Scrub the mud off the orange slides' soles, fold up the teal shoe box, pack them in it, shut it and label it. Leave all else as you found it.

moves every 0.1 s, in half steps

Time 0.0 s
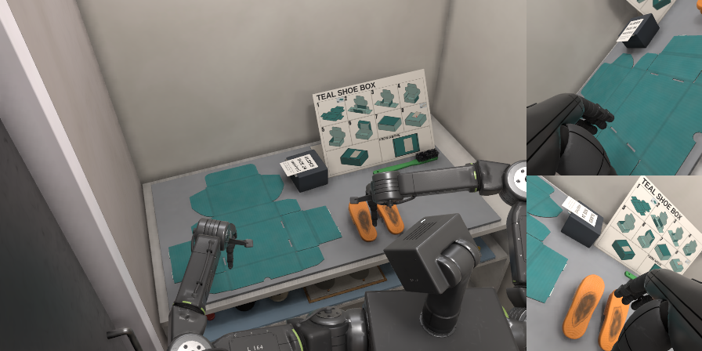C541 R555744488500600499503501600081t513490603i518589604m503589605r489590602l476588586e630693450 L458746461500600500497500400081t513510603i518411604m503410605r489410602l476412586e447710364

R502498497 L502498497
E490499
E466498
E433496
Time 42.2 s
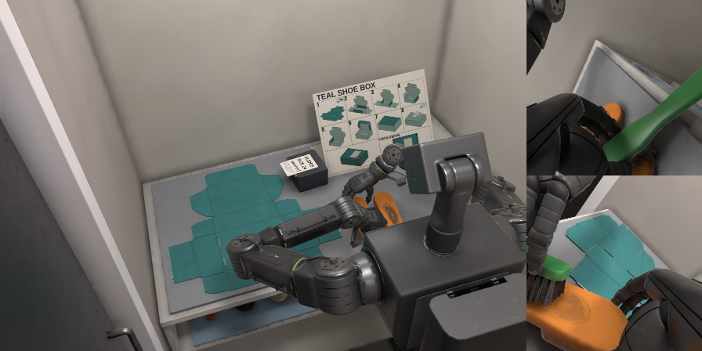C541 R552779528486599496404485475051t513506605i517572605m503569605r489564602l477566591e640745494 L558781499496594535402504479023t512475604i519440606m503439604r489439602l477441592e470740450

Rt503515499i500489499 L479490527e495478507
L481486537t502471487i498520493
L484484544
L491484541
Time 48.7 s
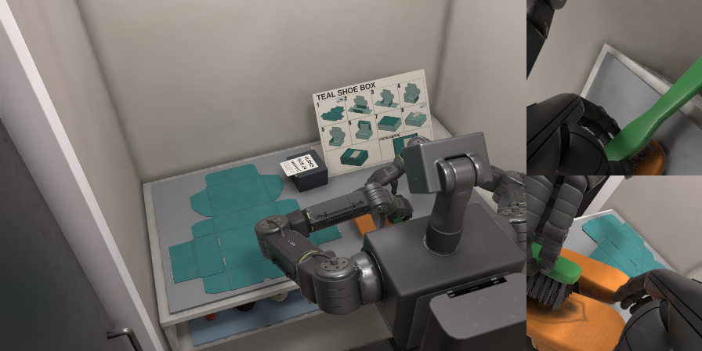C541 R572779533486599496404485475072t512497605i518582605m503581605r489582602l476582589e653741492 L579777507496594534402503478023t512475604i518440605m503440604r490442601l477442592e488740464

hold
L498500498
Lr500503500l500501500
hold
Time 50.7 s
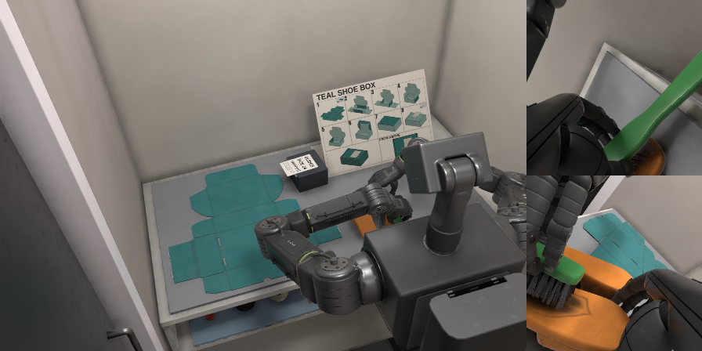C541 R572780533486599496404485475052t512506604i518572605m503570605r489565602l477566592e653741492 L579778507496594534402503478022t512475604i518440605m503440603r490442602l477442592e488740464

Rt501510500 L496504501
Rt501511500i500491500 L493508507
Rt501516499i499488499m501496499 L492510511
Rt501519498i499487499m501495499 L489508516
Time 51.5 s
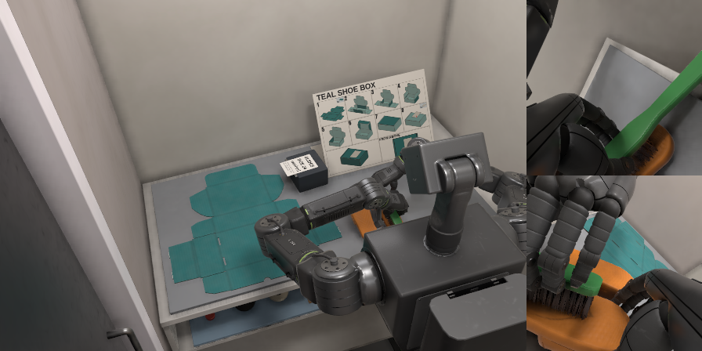C541 R572780534485599496404485475051t511507605i517571605m503570605r489565602l477566592e652741492 L577777513496594534402504479021t515473604i516440605m504441603r490443602l477445591e488739465

L510496524t500469485l500499500
L518498515
L521502506
Rt506519498i500488499m500495499 L521506496
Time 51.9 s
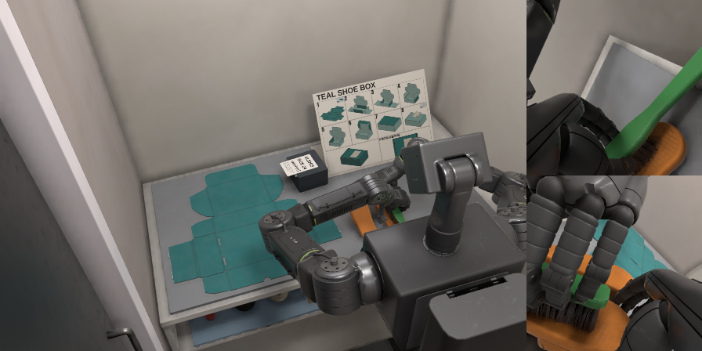C541 R572780534485599496404485475051t510506604i517571605m503569605r489565602l477566592e653741492 L579777516496594534402503478021t515474604i516440605m504441604r489443602l477444591e491738466

L518512479
L518518465
Rt506518499m500496500 L514522456
Ri500489499 L511524451
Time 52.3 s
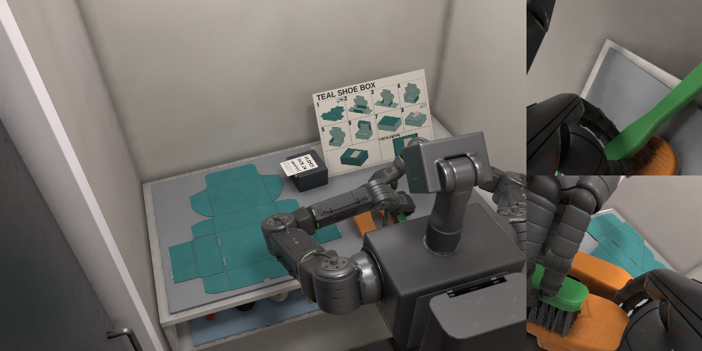C541 R572780534485599496404485475051t511506605i517571605m503569605r489565602l477566592e653741492 L582779511496594535402503478021t511473604i516440605m504440604r489441602l477444591e492740466

L504522456
L496518465
L486512475
L476510484
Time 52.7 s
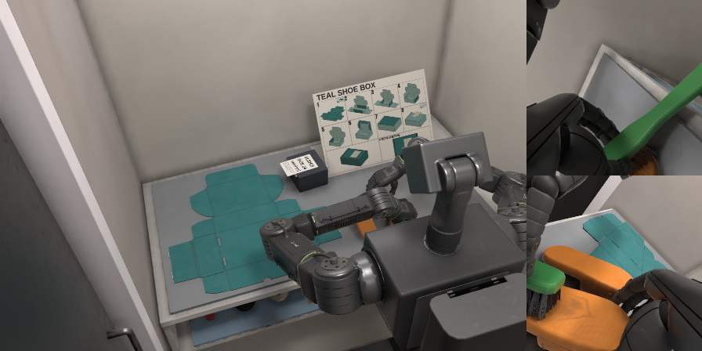C541 R572780534485599496404485475051t511506605i518571605m503569605r489565602l477566592e653741492 L582781506496594535402504479021t511473604i516440605m504440604r489441602l477444591e491743464

L475504494
L475498504
L476492518
Rt506518498i499488499 L478488533
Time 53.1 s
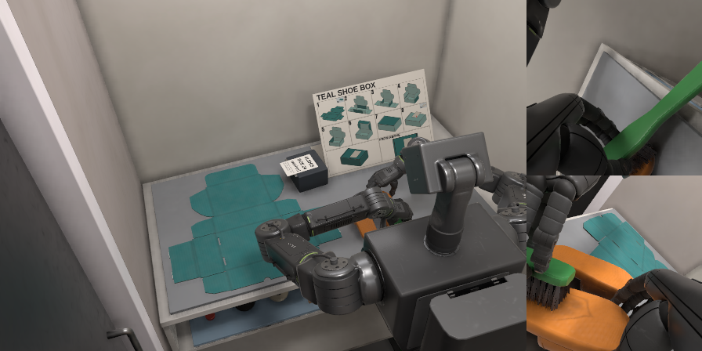C541 R572780534486599496404485475051t511506605i518571605m503570605r489565602l477566592e653741492 L579780507496594534402504479021t512473604i516440605m504440604r489441602l477444591e488742463

L481484541
L486482544
L493484539
Rt507517499 L501490531
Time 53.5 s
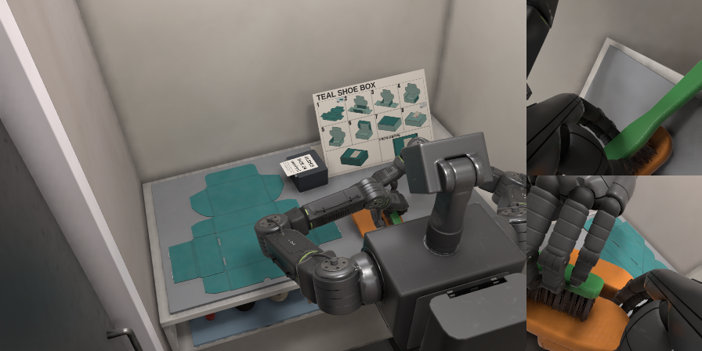C541 R572780534486599496404485475051t511506605i517571605m503570605r489565602l477566592e652741492 L577777513496594534402504479021t512473604i516440605m504440604r489442602l477444591e488739464

L510494522
Rt507516499i500489499 L518498515
Rt507517499 L519502505
Rm500497499 L519506493
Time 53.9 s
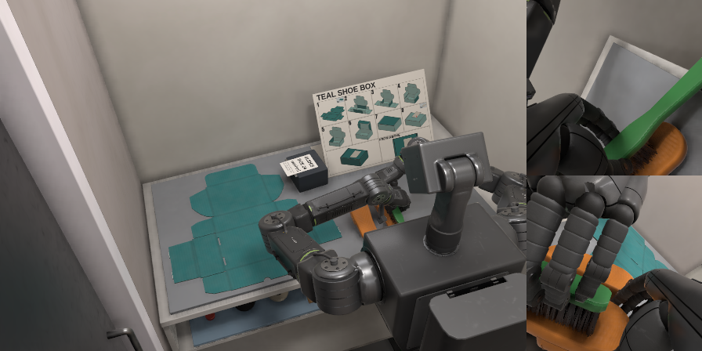C541 R572780534486599496404485475051t511505605i517570605m503569605r489565602l477566592e653741492 L579777515496594534402503478021t512474604i516440605m504441604r489442602l477444591e491738466

L518512479
L518518467e507512497
Rt507519498 L514520458t504469486i501522492m499506499r501507498l500501500
L510522453
